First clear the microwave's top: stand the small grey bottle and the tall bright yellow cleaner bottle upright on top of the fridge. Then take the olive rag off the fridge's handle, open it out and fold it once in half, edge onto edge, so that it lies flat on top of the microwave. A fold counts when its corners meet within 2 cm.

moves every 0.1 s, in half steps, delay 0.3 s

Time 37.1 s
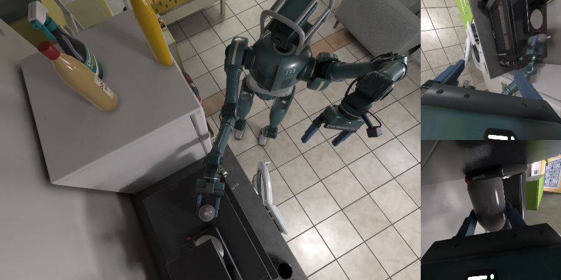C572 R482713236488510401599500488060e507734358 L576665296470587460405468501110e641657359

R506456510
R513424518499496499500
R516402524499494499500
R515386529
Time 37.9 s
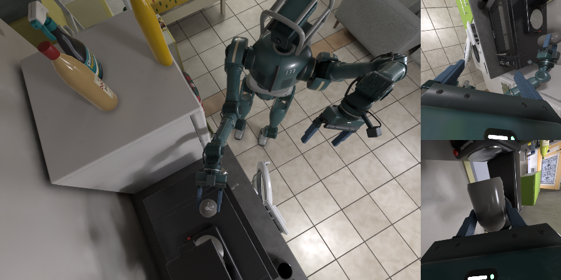C572 R486690241491510401600500491060e509726357 L576665296470587460405468501110e641657359

R496390549
R492394558
R490400565500502500500
R481412573500506500500
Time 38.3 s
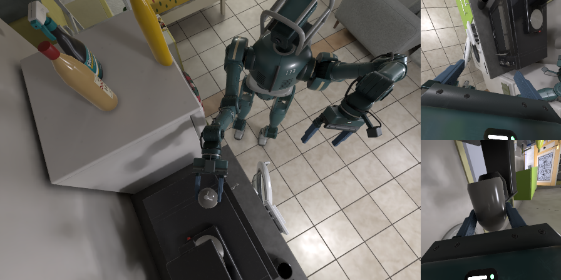C572 R487666250493509401600500493060e507713357 L576665296470587460405468501110e641657359

R474418582499510499500
R466434589499512499500
R460444594500516500500
R453460598500520500500
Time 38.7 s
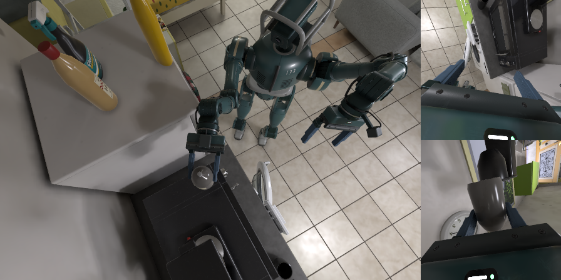C572 R484646264491510401600500491060e506702359 L576665296470587460405468501110e642657359

R450470603500522500500
R448482605500526500500
R448490605500528500500e482510500
R451496605500530500500e489510499
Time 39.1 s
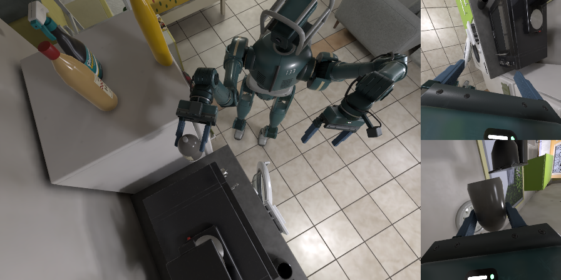C572 R475635284479509403598500479060e504699360 L576665296470587460405468501110e642657358

R451502605500534500500e499506499
R454502608499536499500e511502498
R458504607501538499500e514500498
R464506601501538499500
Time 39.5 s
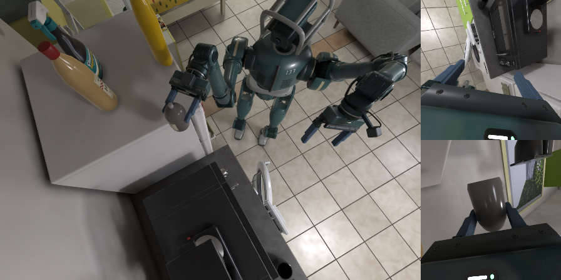C572 R464632307459509409591500459060e501701360 L576665296470587460405468501110e642657358

R470510583500534500500e501504499
R476522545500520500500e512516495
R484532509501508501500e515526492
R491524492
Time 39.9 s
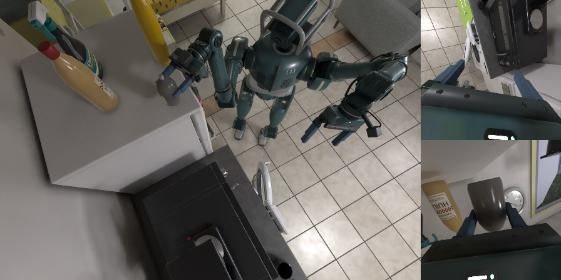C572 R456633329436509423577499436060e503701359 L576665296470587460405468501110e642657358

hold
hold
hold
hold
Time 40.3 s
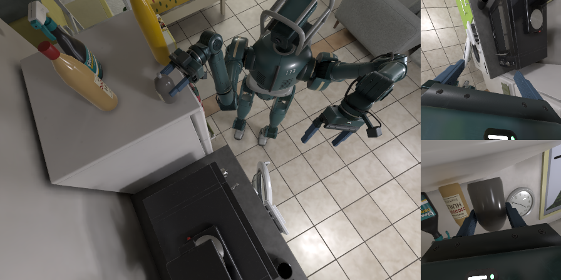C572 R452638332432509427573500431060e505705358 L576665296470587460405468501110e641657359

hold
R500502500
R501506501
R501510499
R501512499
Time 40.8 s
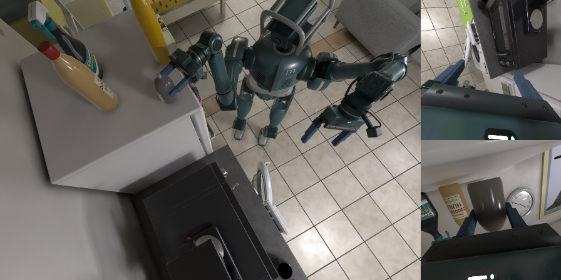C572 R452638332432509427573500431060e505705358 L576665296470587460405468501110e642657359

R500510500
R501510501
R500510500
R500510500
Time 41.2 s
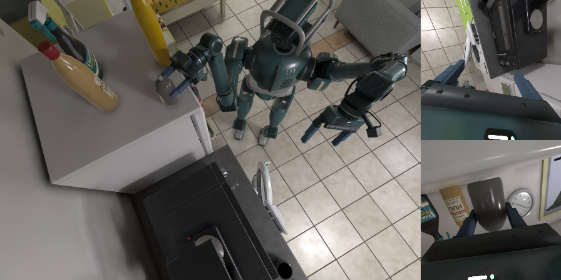C572 R452640332432509427573500431060e505707358 L576665296470587460405468501110e642657359

R500500500
hold
hold
hold
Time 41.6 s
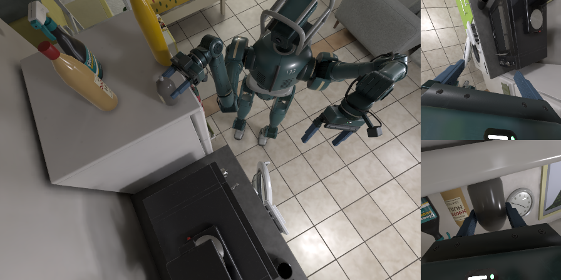C572 R453641332432508427573501432060e505709358 L576665296470587460405468501110e642657359

hold
hold
R500500500501500499536
hold
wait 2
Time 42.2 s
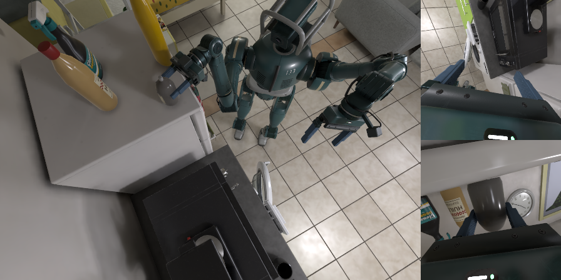C572 R452641332432509427573500432060e505708358 L576665296470587460405468501110e642657359

hold
hold
R503500503
R512498513
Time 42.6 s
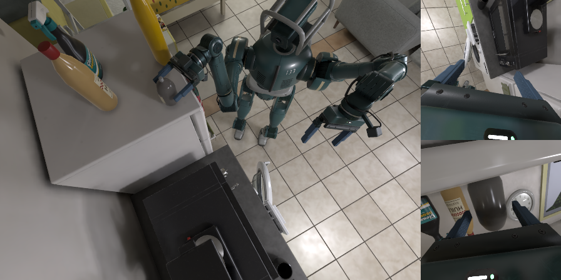C572 R452641332432510428573500432095e505708358 L576665296470587460405468501110e642657359

R527494527499500499500
R543488545
R551486554
R544490547
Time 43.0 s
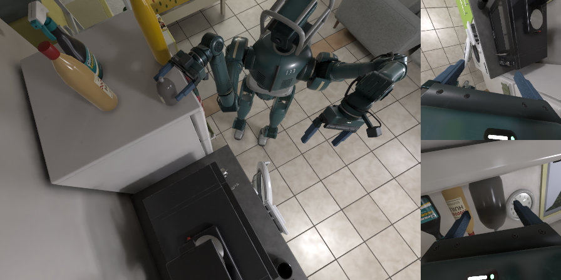C572 R453641333432510428573500431096e506707358 L576665296470587460405468501110e642657359

R532494533501502499500
R516498515
hold
R500500500
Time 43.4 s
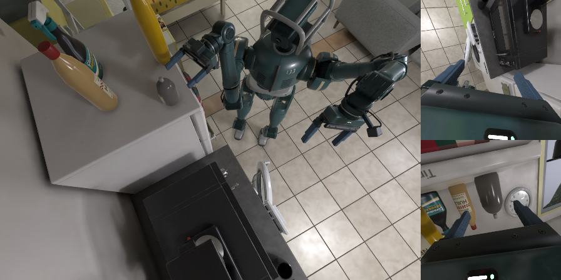C572 R463639343432509427573500431096e510703358 L576665296470587460405468501110e641657359

hold
R500498500501502501494 L499504501501500501460
R504496504506508510500 L488518505505496509460
R512494511514516519494e485514498 L475538508509492516460
R522496515525524531494e478524496 L464558513514490525460
